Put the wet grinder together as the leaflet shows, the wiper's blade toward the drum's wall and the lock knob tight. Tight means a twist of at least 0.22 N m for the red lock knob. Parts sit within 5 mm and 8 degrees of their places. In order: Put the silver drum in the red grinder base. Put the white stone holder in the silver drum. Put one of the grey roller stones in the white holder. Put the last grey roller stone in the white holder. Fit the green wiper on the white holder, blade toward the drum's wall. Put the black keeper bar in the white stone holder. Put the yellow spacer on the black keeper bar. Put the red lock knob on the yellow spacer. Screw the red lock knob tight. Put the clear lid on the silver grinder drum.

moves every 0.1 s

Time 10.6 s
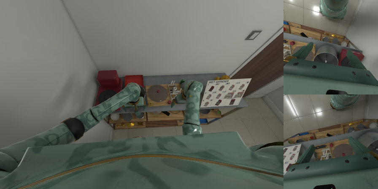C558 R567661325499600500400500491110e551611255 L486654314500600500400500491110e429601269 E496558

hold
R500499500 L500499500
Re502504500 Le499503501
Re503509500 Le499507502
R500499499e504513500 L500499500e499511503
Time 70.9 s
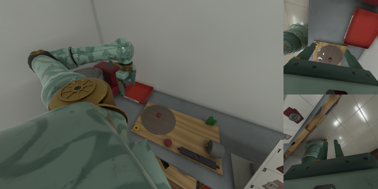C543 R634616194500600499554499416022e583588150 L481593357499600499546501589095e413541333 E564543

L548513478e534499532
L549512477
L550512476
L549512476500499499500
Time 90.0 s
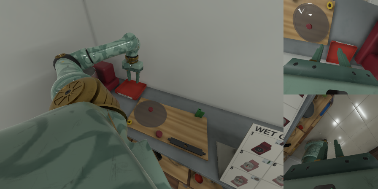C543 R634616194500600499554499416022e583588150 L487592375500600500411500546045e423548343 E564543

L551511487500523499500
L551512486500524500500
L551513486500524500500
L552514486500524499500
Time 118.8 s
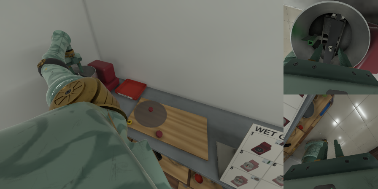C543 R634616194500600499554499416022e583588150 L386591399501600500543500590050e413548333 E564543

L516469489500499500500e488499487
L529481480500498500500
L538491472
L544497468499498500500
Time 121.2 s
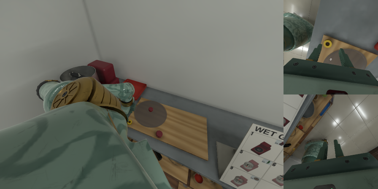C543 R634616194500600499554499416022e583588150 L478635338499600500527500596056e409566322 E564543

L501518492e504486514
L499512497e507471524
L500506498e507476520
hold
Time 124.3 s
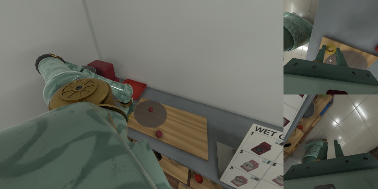C543 R634616194500600499554499416022e583588150 L475634341501600499527500596033e413545333 E564543

L479472537e482492479
L473470536e480492475
L467466529e481491472
L464464522e482488471
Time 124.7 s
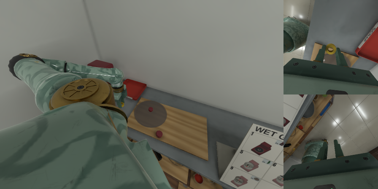C543 R634616194500600499554499416022e583588150 L463620354501600499527500596033e405541322 E564543

L463463520e484487472
L463462518e487486474
L463462517e490486477
L464462515e493486481
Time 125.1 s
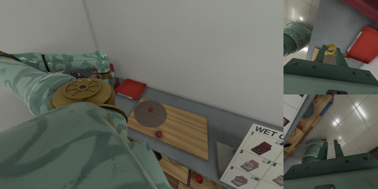C543 R634616194500600499554499416022e583588150 L447604362501600500527500596033e399535311 E564543

L463463515e494486483
L460464517e496490487
L458468519e498496492
L457474521e499499496
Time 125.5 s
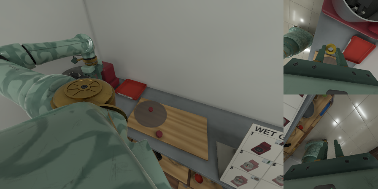C543 R634616194500600499554499416022e583588150 L430589369501600499527500596033e397531305 E564543

L455481524e501500502
L455490527e503504510
L454498531e505509516
L454503532e507511521
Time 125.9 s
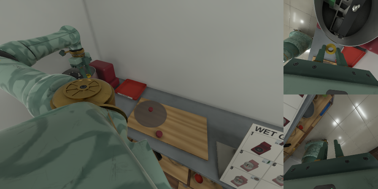C543 R634616194500600499554499416022e583588150 L411586381501600499527501596033e398532309 E564543

L455505531e510512525
L457505530e513512528
L460504528
L466503523
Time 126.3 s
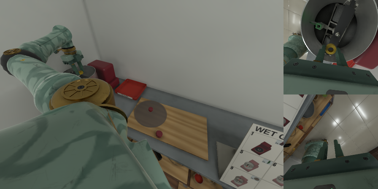C543 R634616194500600499554499416022e583588150 L393587393502600499527501596033e404537321 E564543

L474503518
L482502513
L489501508
hold
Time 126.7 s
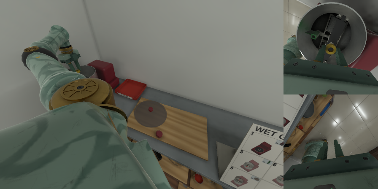C543 R634616194500600499554499416022e583588150 L386588398501600499527500596033e410538330 E564543

L498500501
hold
hold
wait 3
L500504500
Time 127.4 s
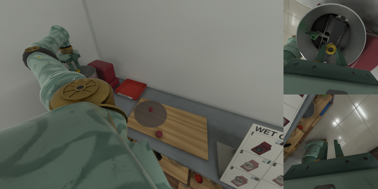C543 R634616194500600499554499416022e583588150 L386588398500600500527500596033e410538330 E564543

L500508500
L500511500
L500511500
L500510500
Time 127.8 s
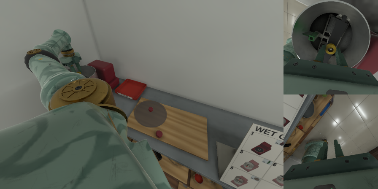C543 R634616194500600499554499416022e583588150 L386593399500600499527500596033e410540330 E564543

L499508500
L499506499
L500505500
hold
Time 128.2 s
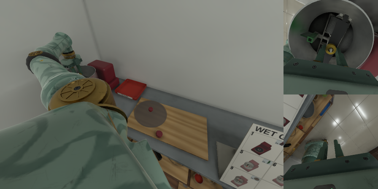C543 R634616194500600499554499416022e583588150 L386596399500600500527500596033e410542330 E564543

hold
hold
L500500499500500500516
hold
hold
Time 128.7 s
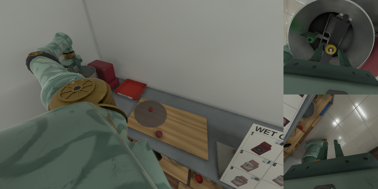C543 R634616194500600499554499416022e583588150 L386596399500600499527500596049e410542330 E564543

hold
L500496500
L500490500
L501480499
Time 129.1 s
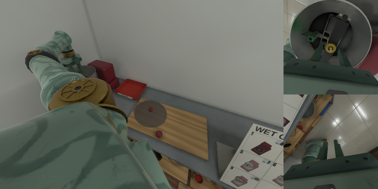C543 R634616194500600499554499416022e583588150 L386593399500600500527500596049e410541330 E564543

L504468498
L514468492
L529480482500501500500
L540492474
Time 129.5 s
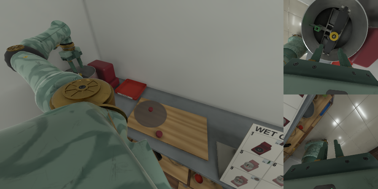C543 R634616194500600499554499416022e583588150 L395582394499600500527500596049e406535324 E564543

L544498470499501499500
L546500470499502499500
L548501470e490494478
L548502472499501499500
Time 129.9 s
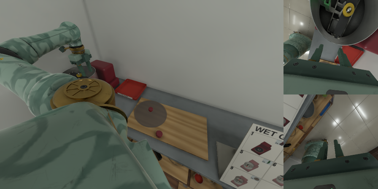C543 R634616194500600499554499416022e583588150 L412582383499600500529500596049e399532311 E564543

L549504474499502498500
L549507476499502499512
L549511477499502499500e500499501
L550516479e502503507
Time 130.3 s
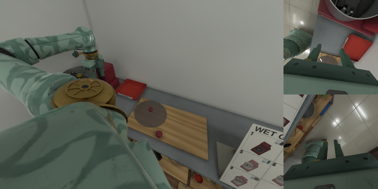C543 R634616194500600499554499416022e583588150 L436586372499600500532500595061e399530309 E564543

L550519482499501499500e506504515
L551520484499502499500
L552520483
L550519483500501499500
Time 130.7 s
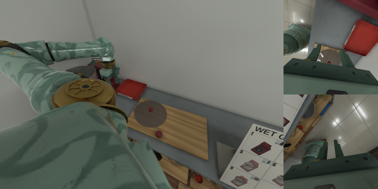C543 R634616194500600499554499416022e583588150 L458595365500600499534501594061e402530317 E564543

L548519484500502499500e518505529
L547519485e520509531
L548520485e526509534
L548521485500501499500e531508535
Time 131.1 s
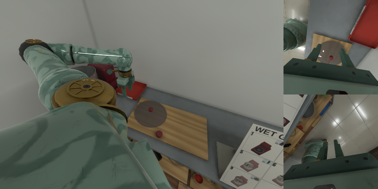C543 R634616194500600499554499416022e583588150 L479604359500600499535501594061e411533331 E564543

L548520484500502500500e534510535
L548519483e538512534
L547519483500501499500
L546519481500502499500
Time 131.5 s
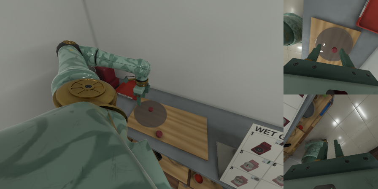C543 R634616194500600499554499416022e583588150 L500612351500600499537501593061e428538346 E564543

L544520478
L542520474500502499500
L538519469500502499500
L531518463500502499500
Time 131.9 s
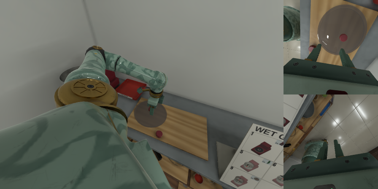C543 R634616194500600499554499416022e583588150 L517621339500600499540501592061e447545355 E564543

L522517456500502499500
L514517453500502500500e536514505
L508519454500502500500
L505521462
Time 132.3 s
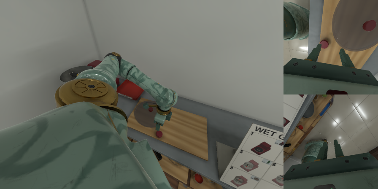C543 R634616194500600499554499416022e583588150 L523630320500600500542500591061e464552358 E564543

L501523475
L500521488
L500515495
L500508498
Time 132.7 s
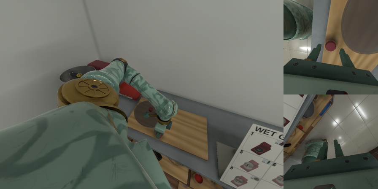C543 R634616194500600499554499416022e583588150 L524638315500600499542501591061e470558357 E564543

L500503499
hold
hold
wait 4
L500504501
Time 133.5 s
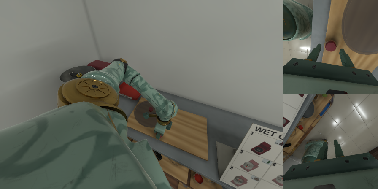C543 R634616194500600499554499416022e583588150 L524638315500600499542501591061e470559357 E564543

L499509501
L499513500
L500514499
L500511499
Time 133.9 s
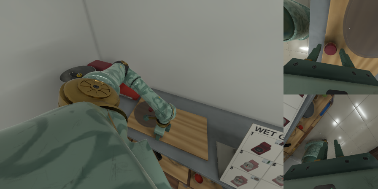C543 R634616194500600499554499416022e583588150 L524644315500600499542501591061e471561356 E564543

L500507500
L499503500
L499501500
hold
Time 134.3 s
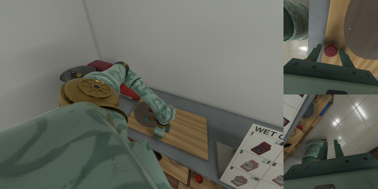C543 R634616194500600499554499416022e583588150 L524646315500600499542501591061e471562356 E564543

L500500500500500500460
L500499500500501500460
L499499500500501500460
L499499500500500500490
